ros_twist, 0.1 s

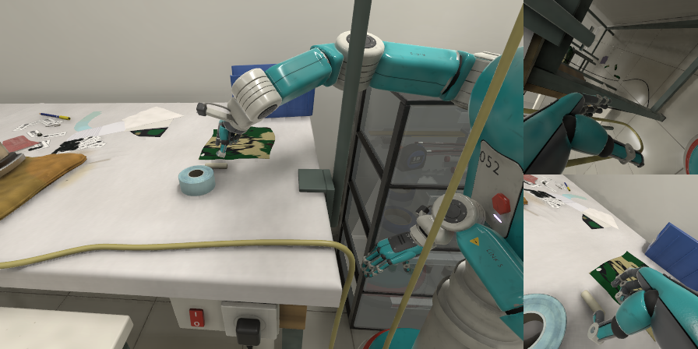R 534 -115 820, 41 10 -91, 28 -96 2, 23, tips 10 8 72, 10 52 73, 4 28 49, -7 26 44, -14 26 39. L 207 -7 631, 0 0 -100, -100 0 0, 63, tips 10 8 81, 14 -69 82, 3 -70 83, -8 -70 80, -19 -69 68. Camera 398 357 1058, 9 -85 -52, -100 -9 -3

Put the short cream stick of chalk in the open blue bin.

right_twist: {linear: {x: 0.004, y: 0.005, z: -0.021}, angular: {x: 0.00, y: 0.00, z: 0.00}}
right_gripper: {position: 0.018}
right_thumb: {thumb_x: 0.000, thumb_y: 0.000, thumb_z: 0.000}
right_index: {index_x: 0.000, index_y: 0.000, index_z: 0.000}
right_middle: {middle_x: 0.000, middle_y: 0.000, middle_z: 0.000}
right_ring: {ring_x: 0.000, ring_y: 0.000, ring_z: 0.000}
right_little: {little_x: 0.000, little_y: 0.000, little_z: 0.000}
left_twist: {linear: {x: 0.000, y: 0.000, z: 0.000}, angular: {x: 0.00, y: 0.00, z: 0.00}}
left_gripper: {position: 0.063}
left_thumb: {thumb_x: 0.000, thumb_y: 0.000, thumb_z: 0.000}
left_index: {index_x: 0.000, index_y: 0.000, index_z: 0.000}
left_middle: {middle_x: 0.000, middle_y: 0.000, middle_z: 0.000}
left_ring: {ring_x: 0.000, ring_y: 0.000, ring_z: 0.000}
left_little: {little_x: 0.000, little_y: 0.000, little_z: 0.000}
